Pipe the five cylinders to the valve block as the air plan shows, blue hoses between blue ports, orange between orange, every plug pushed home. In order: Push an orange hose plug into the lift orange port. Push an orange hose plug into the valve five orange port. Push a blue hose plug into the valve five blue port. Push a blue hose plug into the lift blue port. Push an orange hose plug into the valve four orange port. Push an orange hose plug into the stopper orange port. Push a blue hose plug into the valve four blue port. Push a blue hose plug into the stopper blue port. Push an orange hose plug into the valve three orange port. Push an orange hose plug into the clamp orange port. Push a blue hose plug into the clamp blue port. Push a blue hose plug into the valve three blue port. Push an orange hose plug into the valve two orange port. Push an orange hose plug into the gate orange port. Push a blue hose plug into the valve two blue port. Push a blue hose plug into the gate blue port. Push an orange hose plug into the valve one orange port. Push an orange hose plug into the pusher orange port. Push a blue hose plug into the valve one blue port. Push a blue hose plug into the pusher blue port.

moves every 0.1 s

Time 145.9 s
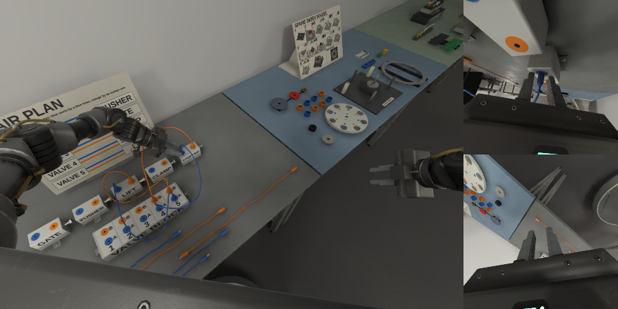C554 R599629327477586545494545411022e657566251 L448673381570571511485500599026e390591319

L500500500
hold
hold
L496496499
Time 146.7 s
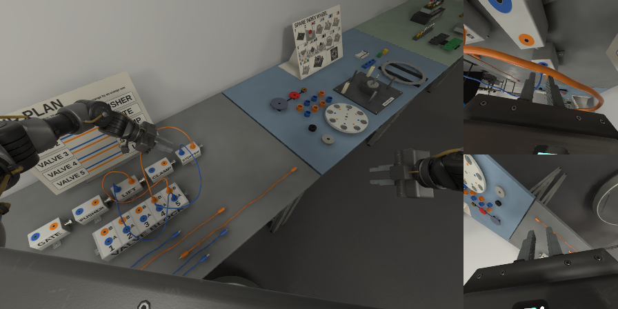C554 R599629327477586545494545411022e657566251 L439663378570571511485500599022e382585315

L479452463498497508500
L490456449497495514500
L499464440496494519500
L508472436495494522500
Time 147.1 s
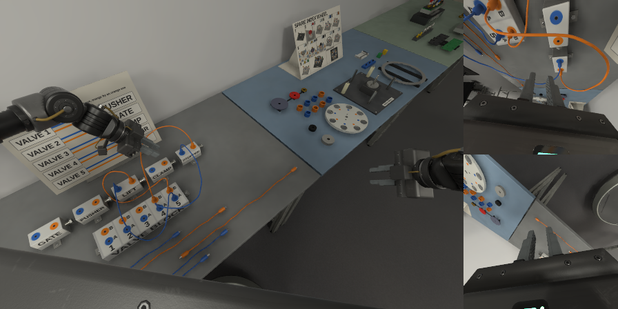C554 R599629327477586545494545411022e657566252 L436646359553584512477500597022e365574303

L514479435493493524500
L519486436492492525500e517487525
L523492436491492526500e539480548
L527498437490491527500e565472567
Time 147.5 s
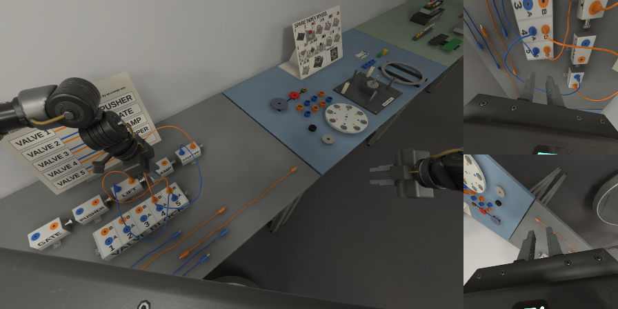C554 R599629327477586545494545411022e657566251 L442641336525596508468501595022e369568310

L529503439489491528500e592465576
L530509442488491529500e615467571
L530515446486491530500e633472557
L530522450485490530500e636483536
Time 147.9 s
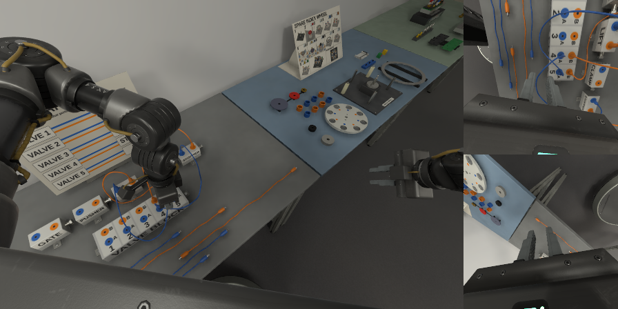C554 R599629327477586545494545411022e656565251 L455645311483598491455501589022e409555337

L531530454484489530500e631495515
L531536461484489528500e615514498
L529547468483490527500e596542485
L523551477485491522500
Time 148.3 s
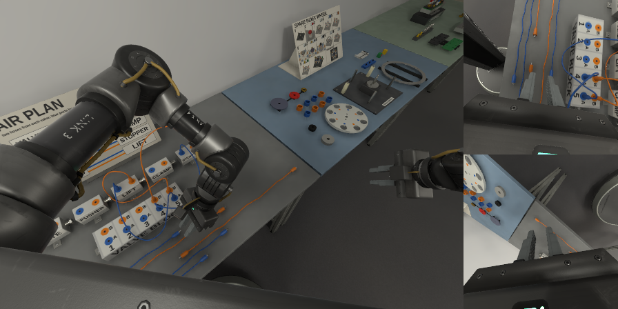C554 R599629327477586545494545411022e656566252 L467662296451580466442500581022e455562339

L516550485488493516500
L506544490492496510500
L498533492
L495519495
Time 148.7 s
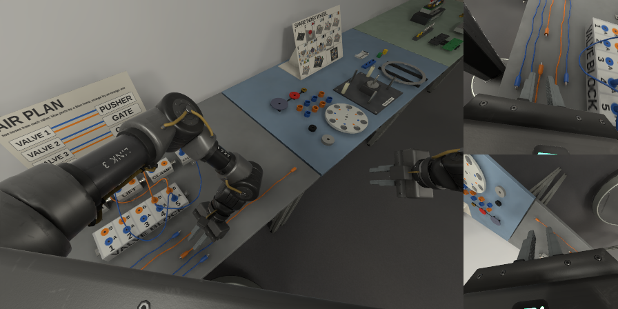C554 R599629327477586545494545411022e656566251 L469677292444570455438500578022e469581330

L497509497
L499503500
hold
hold
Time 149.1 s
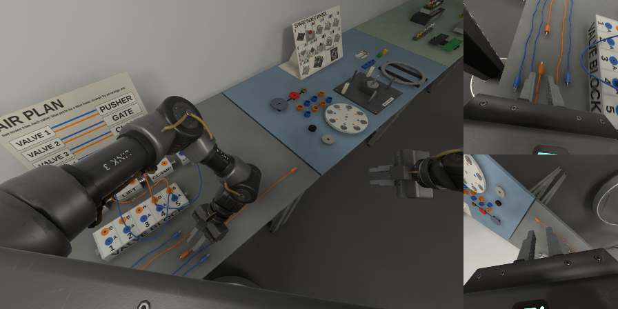C554 R599629327477586545494545411022e657566251 L469679292444570456438500578022e469583329

hold
hold
L493502495
L486504490
L482508487500499500500
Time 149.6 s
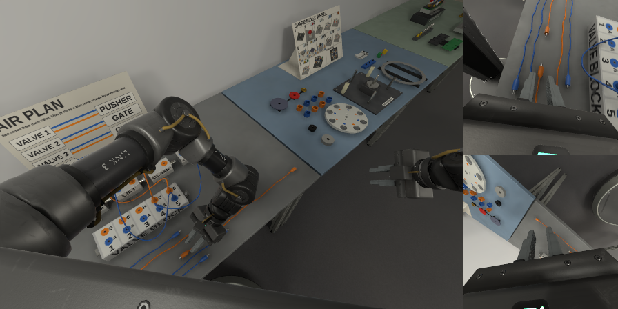C554 R599629327477586545494545411022e656566251 L466679290444570456438500578022e466584330

L484511488500498500500
L489514491
L494515495e500510496
L498512498
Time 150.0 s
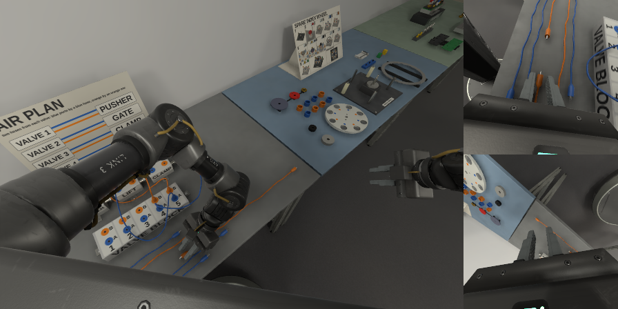C554 R599629327477586545494545411022e657566251 L462685287445570455437500577022e463588329

L500508499
L500505500
hold
hold
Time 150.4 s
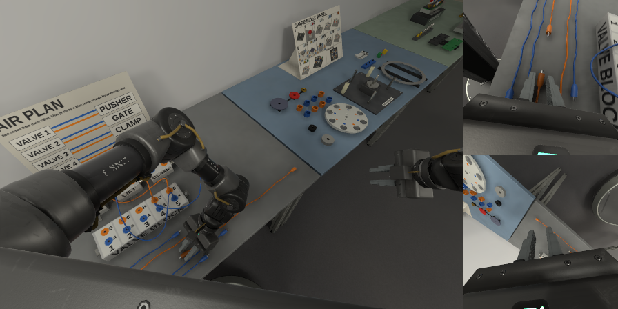C554 R599629327477586545494545411022e656566251 L461687286445570455437500577022e464589329

L499501501501500500478
hold
hold
hold
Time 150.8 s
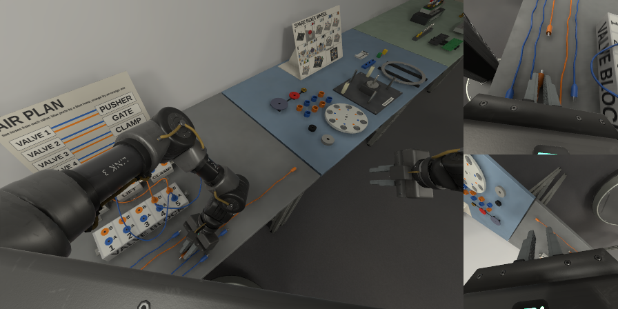C554 R599629327477586545494545411022e656566251 L461687286445570455437500577011e464589329

hold
L499501501
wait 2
L498487499
L496471496500500499500
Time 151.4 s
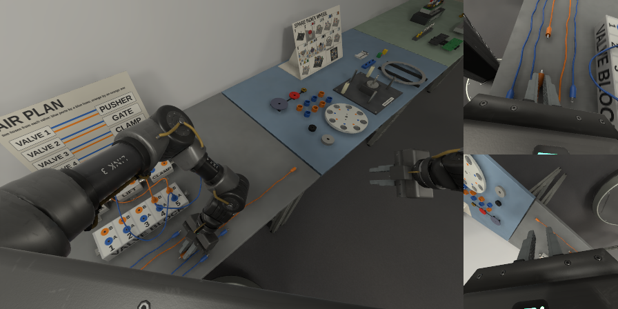C554 R599629327477586545494545411022e656566251 L461683286445571456437499577011e463588329

L492452491495499495500
L487442485490498489500e452458525
L482438483485496481500
L478442482482494474500
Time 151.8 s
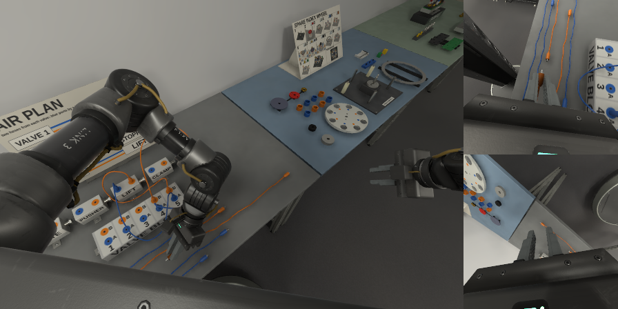C554 R599629327477586545494545411022e656566251 L456661281460573444436521574011e445573338

L474449486482493467500
L471458491486493462500
L470469499493492458500e367471459
L469478507500492457500
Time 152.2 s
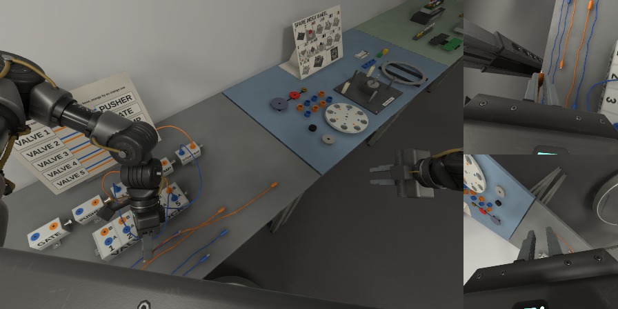C554 R599629327477586545494545411022e657566251 L447647278498573432449558564011e398560332

L469487516509492457500
L470496524516492460500
L470505532524493465500e424504407
L470512539529494470500e446506416
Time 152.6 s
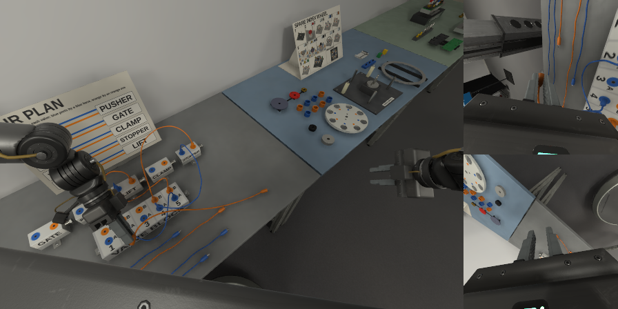C554 R599629327477586545494545411022e657566251 L433645289550573453480563575011e358557299

L470518545534494476500e463504430
L473523549537495481500
L476528551538496488500
L478534552537497494500
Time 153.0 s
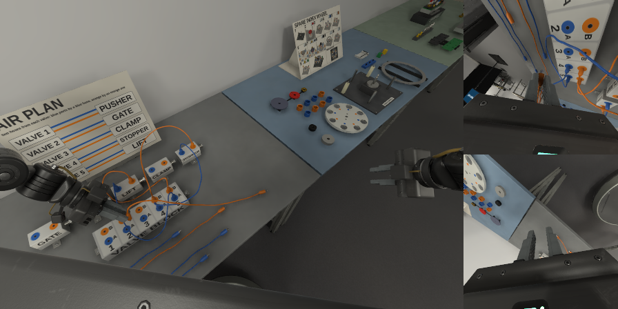C554 R599629327477586545494545411022e657566252 L423654308569572492487523596011e347558277

L483538545529498498500
L488539535519498500500
L495534521510499500500
L499527510
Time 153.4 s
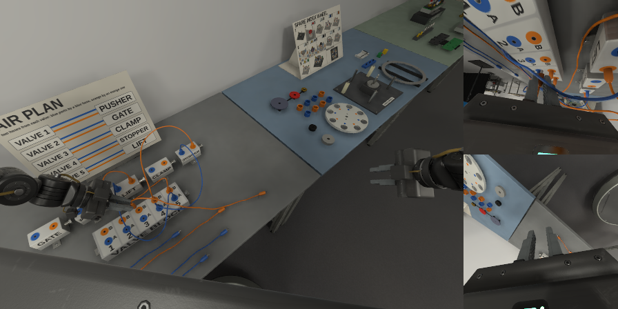C554 R599629327477586545494545411022e657566251 L418667319570571510485501599011e350564281

L501515503
L501506500
hold
hold
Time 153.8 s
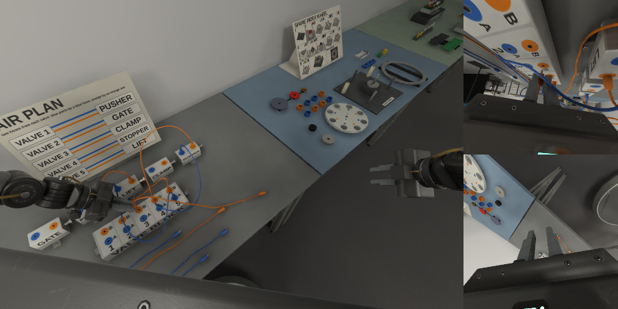C554 R599629327477586545494545411022e657566251 L418671320569571511485500599011e351567283

hold
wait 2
L500501500
L500503500
L500505501
